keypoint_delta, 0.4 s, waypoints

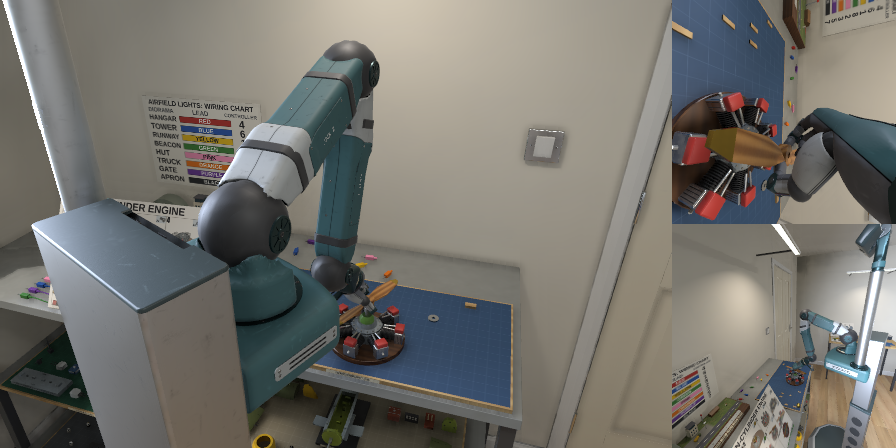R 74 681 907, 61 78 13, -24 3 97, 12, tips 17 28 106, 17 66 108, 6 45 66. Base. Camera 794, 0 47 89, 100 1 0

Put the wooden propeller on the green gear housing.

R500504501498501511504500488t500502500i500497499m500500499 B500500500
